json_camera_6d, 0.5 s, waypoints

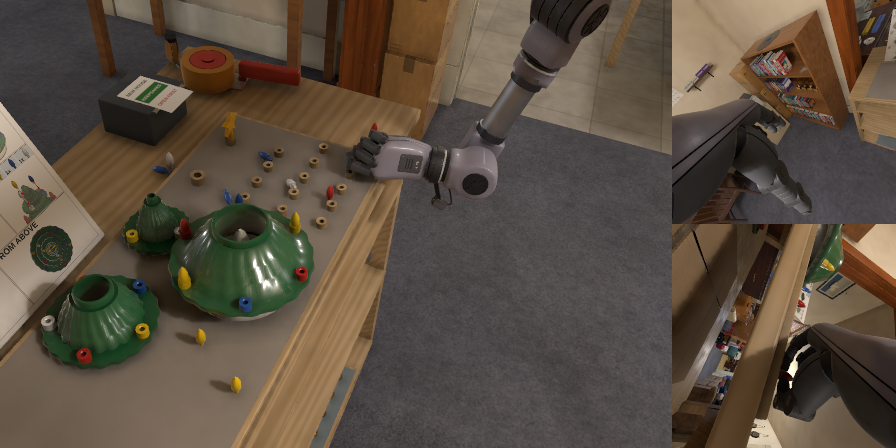R 34 -139 1157, -69 -46 56, -70 24 -67, 2, tips 15 33 108, 22 56 109, 5 45 65, -12 42 58, -28 39 52. L 408 72 177, -7 71 70, 78 -40 48, 96, tips 15 12 123, 26 -105 124, 5 -106 125, -16 -106 122, -40 -102 103. Base. Camera 1614, 7 -71 -71
{"right": {"position": [0.034, -0.139, 1.157], "rotation": [-0.170, 0.857, 0.487, -0.704, 0.240, -0.668], "gripper": 0.002, "thumb": [0.015, 0.033, 0.108], "index": [0.022, 0.056, 0.109], "middle": [0.005, 0.045, 0.065], "ring": [-0.012, 0.042, 0.058], "little": [-0.028, 0.039, 0.052]}, "left": {"position": [0.408, 0.072, 0.177], "rotation": [-0.617, -0.585, 0.526, 0.784, -0.398, 0.476], "gripper": 0.096, "thumb": [0.015, 0.012, 0.123], "index": [0.026, -0.105, 0.124], "middle": [0.005, -0.106, 0.125], "ring": [-0.016, -0.106, 0.122], "little": [-0.040, -0.102, 0.103]}, "base": [0.000, 0.000, 0.000]}

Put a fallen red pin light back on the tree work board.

{"right": {"position": [0.034, -0.139, 1.157], "rotation": [-0.170, 0.857, 0.487, -0.705, 0.240, -0.668], "gripper": 0.006, "thumb": [0.015, 0.030, 0.108], "index": [0.022, 0.059, 0.109], "middle": [0.005, 0.045, 0.065], "ring": [-0.012, 0.042, 0.058], "little": [-0.028, 0.039, 0.052]}, "left": {"position": [0.408, 0.072, 0.177], "rotation": [-0.617, -0.585, 0.526, 0.784, -0.398, 0.476], "gripper": 0.096, "thumb": [0.015, 0.012, 0.123], "index": [0.026, -0.105, 0.124], "middle": [0.005, -0.106, 0.125], "ring": [-0.016, -0.106, 0.122], "little": [-0.040, -0.102, 0.103]}, "base": [0.000, 0.000, 0.000]}
